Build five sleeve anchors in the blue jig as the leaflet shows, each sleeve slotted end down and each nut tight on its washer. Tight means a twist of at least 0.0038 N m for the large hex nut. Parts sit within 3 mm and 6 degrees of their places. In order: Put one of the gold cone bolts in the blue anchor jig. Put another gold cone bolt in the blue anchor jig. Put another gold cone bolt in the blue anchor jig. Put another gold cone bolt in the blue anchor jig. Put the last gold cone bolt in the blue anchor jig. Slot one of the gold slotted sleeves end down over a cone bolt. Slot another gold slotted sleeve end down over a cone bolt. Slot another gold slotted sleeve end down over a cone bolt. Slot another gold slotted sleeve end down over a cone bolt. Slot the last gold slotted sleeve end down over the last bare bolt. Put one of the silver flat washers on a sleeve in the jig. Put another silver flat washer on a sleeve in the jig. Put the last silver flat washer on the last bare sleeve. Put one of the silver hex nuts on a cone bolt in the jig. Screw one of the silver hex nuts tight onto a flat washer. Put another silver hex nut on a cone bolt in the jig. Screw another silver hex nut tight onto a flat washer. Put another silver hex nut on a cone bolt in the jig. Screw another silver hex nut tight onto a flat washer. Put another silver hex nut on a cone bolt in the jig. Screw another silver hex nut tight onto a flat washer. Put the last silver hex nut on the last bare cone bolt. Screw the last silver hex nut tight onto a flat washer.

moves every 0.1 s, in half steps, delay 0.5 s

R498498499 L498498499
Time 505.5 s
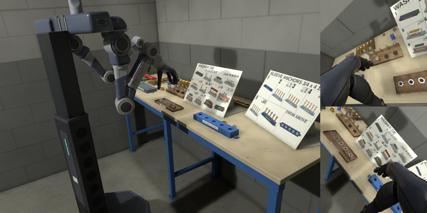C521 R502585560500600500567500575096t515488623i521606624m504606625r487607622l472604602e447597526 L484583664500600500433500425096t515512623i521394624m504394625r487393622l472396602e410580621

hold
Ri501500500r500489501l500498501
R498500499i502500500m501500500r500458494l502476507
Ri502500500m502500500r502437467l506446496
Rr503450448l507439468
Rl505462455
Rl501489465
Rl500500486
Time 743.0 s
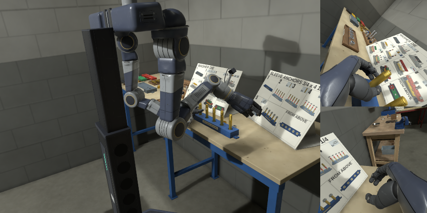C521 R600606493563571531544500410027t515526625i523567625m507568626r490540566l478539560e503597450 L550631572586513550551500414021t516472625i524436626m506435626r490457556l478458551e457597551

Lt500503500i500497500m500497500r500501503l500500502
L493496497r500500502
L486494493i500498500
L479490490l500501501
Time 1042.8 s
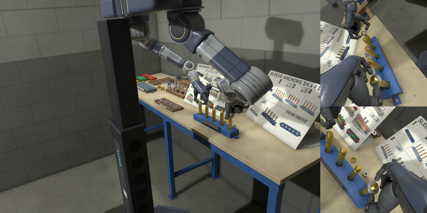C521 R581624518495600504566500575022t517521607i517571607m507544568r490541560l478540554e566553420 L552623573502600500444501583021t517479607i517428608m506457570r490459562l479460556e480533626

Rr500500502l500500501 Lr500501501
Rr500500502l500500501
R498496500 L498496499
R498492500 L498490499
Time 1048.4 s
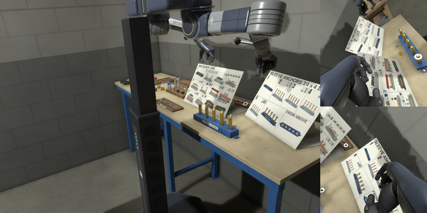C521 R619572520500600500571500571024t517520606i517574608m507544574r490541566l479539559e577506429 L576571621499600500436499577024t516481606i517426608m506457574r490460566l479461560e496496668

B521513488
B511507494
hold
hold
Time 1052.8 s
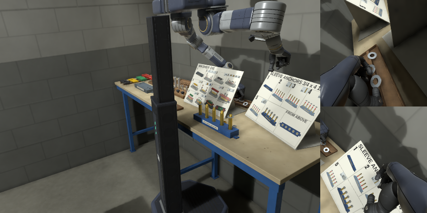C521 R638572532500600500578500562024t517520606i517574608m507544574r490541566l479539559e585506445 L627644636500600500448500585021t516479606i517427607m506457574r490460566l479461560e560542678

hold
L496506501i499499502
hold
Li499498503
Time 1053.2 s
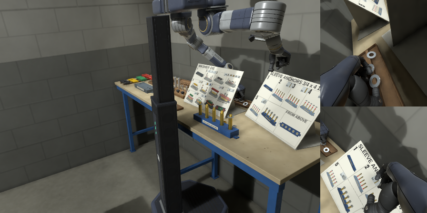C521 R638572531500600500578500562024t517520606i517574608m507544574r490541566l479539559e585506445 L627645636500600500448500585021t516479606i517428606m506457575r490460566l479461560e560543677

hold
Li499498503
Li499497503
L496504501i499497503
L497504503
L497502503i499497503
Li499497503
L495502503
L495504503
L497506503
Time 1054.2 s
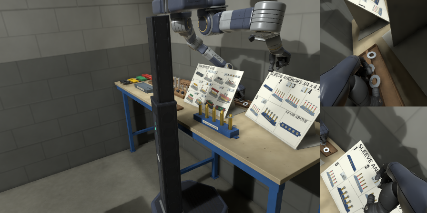C521 R638572531500600500578500562024t517520606i517574608m507544574r490541566l479539559e585506445 L627645636500600499448501585021t516479606i517428607m506457575r490460566l479461560e560544677

L497508503
L497510503
Li500499501
L497510503
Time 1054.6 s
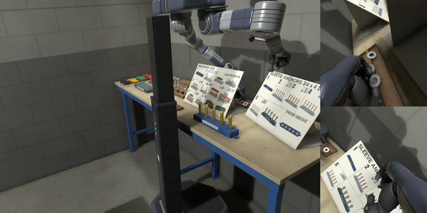C521 R638572531500600500578500562024t517520606i517574608m507544574r490541566l479539559e585506445 L626644636500600499448501585022t516479606i516427609m506457575r490460566l479461560e560543677

hold
hold
hold
L497504503
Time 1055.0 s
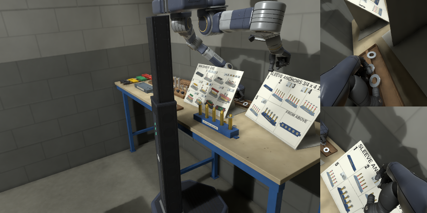C521 R638572531500600500578500562024t517520606i517574608m507544574r490541566l479539559e585506445 L626645636500600499448501585022t516479606i516427608m506457575r490460566l479461560e559544677

L497502503
L497498503
L496498501
L496498501
Li500501500
L498498500i500501499
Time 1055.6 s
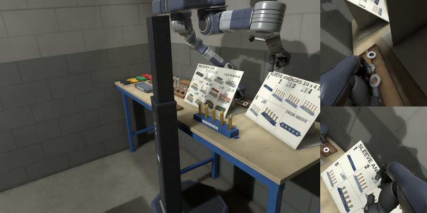C521 R638572531500600500578500562024t517520606i517574608m507544574r490541566l479539559e585506445 L626645636500600499448501585022t517479606i517427608m506457575r490460566l479461560e559544677

hold
hold
hold
L498500499i500501499
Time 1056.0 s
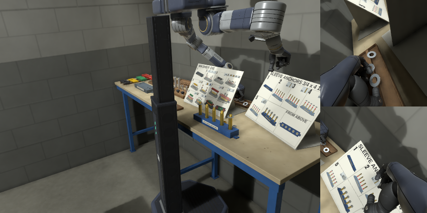C521 R638572532500600500578500562024t517520606i517574608m507544574r490541566l479539559e585506445 L626644636500600500448500585022t517479606i516427609m506457575r490460566l479461560e559543678

Le506498499
L496502501
Lt500497499i500503499m500500498r500500498l500500499
Lt500499500i500500501m500499500r500500499l499500500
Lt500498500i500502500m500500499l500500499
Lm500500501r500500501l500500501
Li500502499m500500499r500499500l500499500
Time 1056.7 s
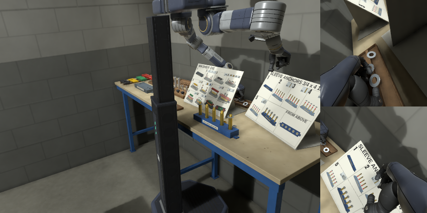C521 R638572532500600500578500562024t517520606i517574608m507544574r490541566l479539559e585506445 L626644636500600500448500585021t516479606i517428607m506457575r490460566l479461560e560543678

L498500500t501497499i501503499m500500497r500500497l500500498
Li501504499r500500497
L496498501t500499500i500500501m500500501r500500501l500500501
Lt500501501m500500503r500500502l500500502
Lr500500502
Lr500500501
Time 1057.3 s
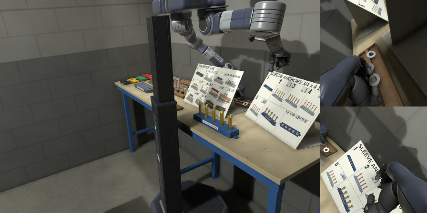C521 R638572532500600500578500562024t517520606i517574608m507544574r490541566l479539559e585506445 L626645637500600500448500585017t516476606i517431607m506456573r490460565l479461559e560543678

hold
hold
hold
L499498502
L497498505
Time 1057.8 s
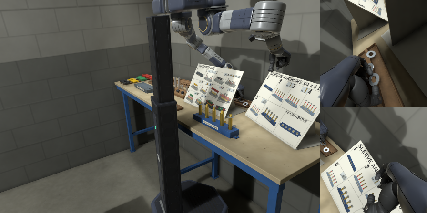C521 R638572532500600500578500562024t517520606i517574608m507544574r490541566l479539559e585506445 L626645637500600500448500585016t517475606i517431608m506456574r490460566l479461560e559543678

L496498507
L494498508
L492500508
L492500508
L494500508
hold
L498502500
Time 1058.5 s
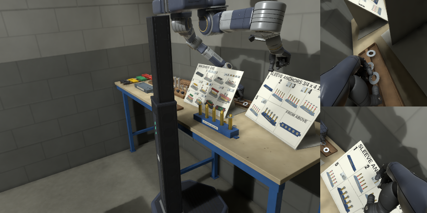C521 R638572532500600500578500562024t517520606i517574608m507544574r490541566l479539559e585506445 L625644638500600500448500585016t517475606i517431608m506456574r490460566l479461560e559543678

L498504500
hold
L496502501
L495502503
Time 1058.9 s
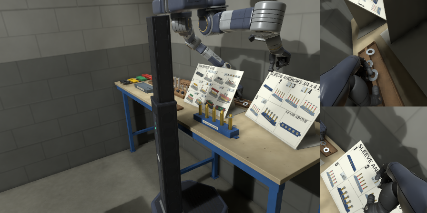C521 R638572532500600500578500562024t517520606i517574608m507544574r490541566l479539559e585506445 L624645640500600500448500585016t517475606i517431608m506456574r490460566l479461560e557543679

L495502505
L494500508i500499500
L494500508
L494500508
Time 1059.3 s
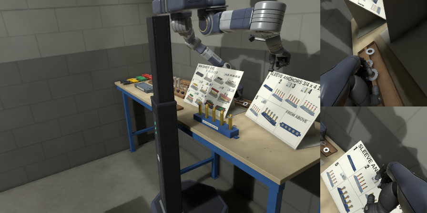C521 R638572531500600500578500562024t517520606i517574608m507544574r490541566l479539559e585506445 L624645640500600500448500585016t517475606i517431607m506456574r490460566l479461560e557543678

L494500508
L496498507
L495498505
hold
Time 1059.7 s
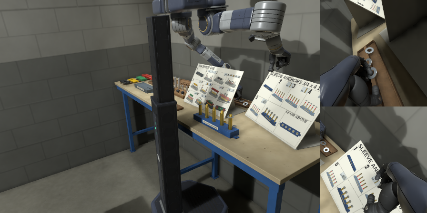C521 R638572532500600500578500562024t517520606i517574608m507544574r490541566l479539559e585506445 L623645641500600500448500585016t517475606i517431607m506456574r490460566l479461560e556544678

hold
hold
hold
L500498498
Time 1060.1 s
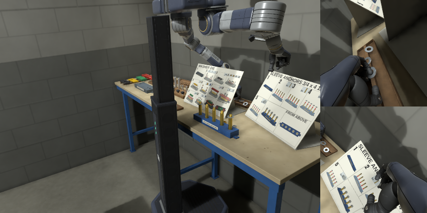C521 R638572532500600500578500562024t517520606i517574608m507544574r490541566l479539559e585506445 L623645643500600500448500585017t517475606i517430607m506456574r490460566l479461560e555544679

L501496496
L501494496
L499492496
L499492496t500501500e496502501
L501492496
L503494493t500502500i500498500
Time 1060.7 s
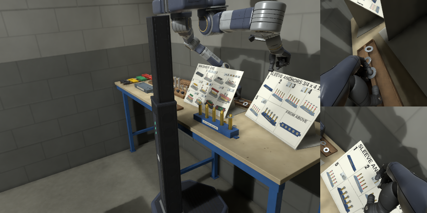C521 R638572532500600500578500562024t517520606i517574608m507544574r490541566l479539559e585506445 L623645642500600500448500585017t517475606i517430607m506456574r490460566l479461560e555544679

L504496489
L505498486t499503500i499497500
L505498486
L505498486
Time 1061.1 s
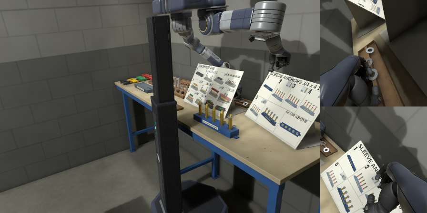C521 R638572532500600500578500562024t517520606i517574608m507544574r490541566l479539559e585506445 L623644641500600500448500585017t517476606i517430607m506456574r490460566l479461560e555543679

L504498489t500501500
L502498491
hold
hold
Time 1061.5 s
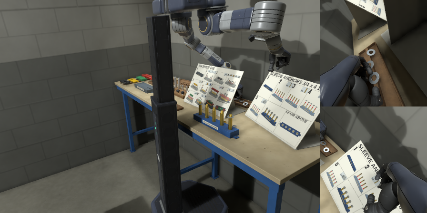C521 R638572532500600500578500562024t517520606i517574608m507544574r490541566l479539559e585506445 L624643639500600500448500585021t517478606i517428607m506456574r490460566l479461560e556543679

hold
hold
L498502500
hold
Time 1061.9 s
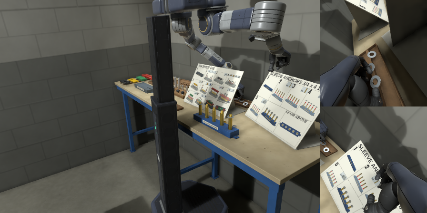C521 R638572532500600500578500562024t517520606i517574608m507544574r490541566l479539559e585506445 L625643637500600500448500585022t516479606i517427607m506456574r490460566l479461560e557543678

L500504500
L500506502
L498508500
L498508500
L498506500
L499506502
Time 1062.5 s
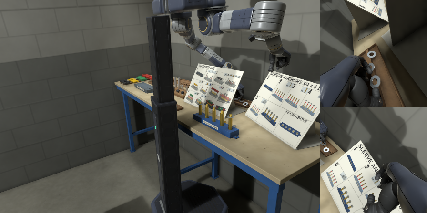C521 R638572532500600500578500562024t517520606i517574608m507544574r490541566l479539559e585506445 L626644637500600500448500585022t516479606i517427607m506456574r490460566l479461560e557544678

Li500499501
L498506500
hold
Li499498502
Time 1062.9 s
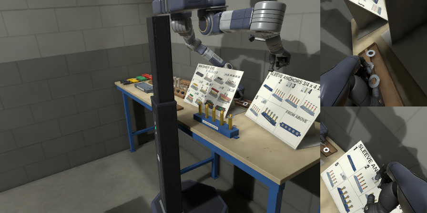C521 R638572532500600500578500562024t517520606i517574608m507544574r490541566l479539559e585506445 L626645637500600500448500585022t516479606i517427607m506456574r490460566l479461560e558545677

hold
hold
hold
Lt500499501i499500502
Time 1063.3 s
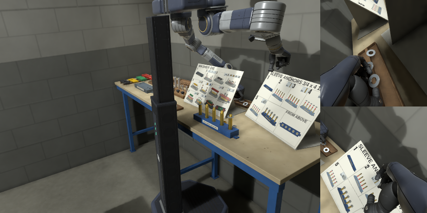C521 R638572531500600500578500562024t517520606i517574608m507544574r490541566l479539559e585506445 L626646637500600500448501585022t516479606i517428607m506456574r490460566l479461560e557546677

Lt500495500i500504501
L496504501t501495500
Li501505501
Lt500502500i500504500
Lt500502500i500501500
Lt500498499i500502499m500500498r500500498l500500498
Lm500500497r500500497
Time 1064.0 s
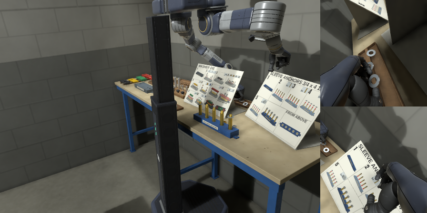C521 R638572531500600500578500562024t517520606i517574608m507544574r490541566l479539559e585506445 L626645637500600499448501585019t516477606i517430607m506456574r490460566l479461560e557546677

Lt500496500i500503500m500500497l501500497
Lm500500497r500500497
Lm500500497r500500497l501499498
Lm500500497l500500498
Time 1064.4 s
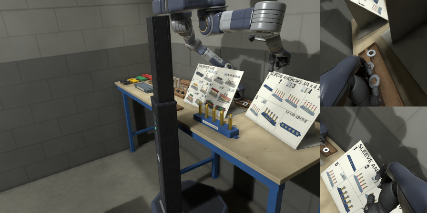C521 R638572531500600500578500562024t517520606i517574608m507544574r490541566l479539559e585506445 L626645637500600500448500585017t517477606i517433607m506456574r490460566l479461560e557546677

L498502500m500500497r500500497l500500498
hold
L498500500i501504499m500500497r500499498l500499498
hold
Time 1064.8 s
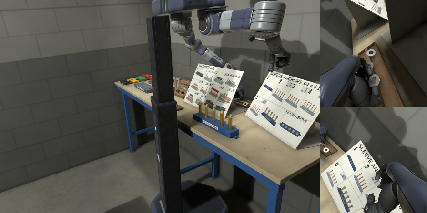C521 R638572532500600500578500562024t517520606i517574608m507544574r490541566l479539559e585506445 L626645638500600500448500585016t517476606i517432607m506456571r490460563l479461557e557546677

L496498501
L496496501m500499499r499499499l500499499
hold
Li500503499r500499499
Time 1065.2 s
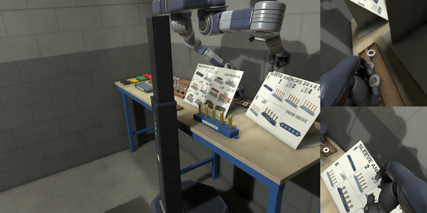C521 R638572532500600500578500562024t517520606i517574608m507544574r490541566l479539559e585506445 L626645637500600500448500585016t517476607i517432607m506456567r490460559l479461554e558546677

Lt500499498i500502499m500500501r500499500
Lt500499499m500501502r500500501l500501501
Lm500501503r500500502l500501502
hold
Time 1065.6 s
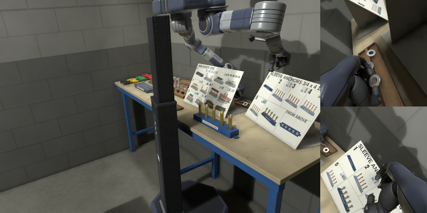C521 R638572532500600500578500562024t517520606i517574608m507544574r490541566l479539559e585506445 L626645638500600500448500585016t517476607i518433608m506456564r490459558l479459552e557545677

Lr500500502
L498498500
L498496500
L498494499
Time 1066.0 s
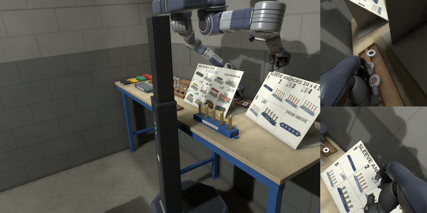C521 R638572532500600500578500562024t517520606i517574608m507544574r490541566l479539559e585506445 L626645638500600500448500585016t517475606i517432608m506456565r490458558l478459552e557545677

L498492499
L498492500
L498492500
L498492499
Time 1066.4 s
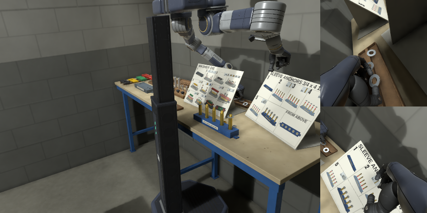C521 R638572532500600500578500562024t517520606i517574608m507544574r490541566l479539559e585506445 L626645638500600500448500585016t517475607i517432607m506456567r490458560l478460554e557545677

hold
hold
L498498500
L500494500
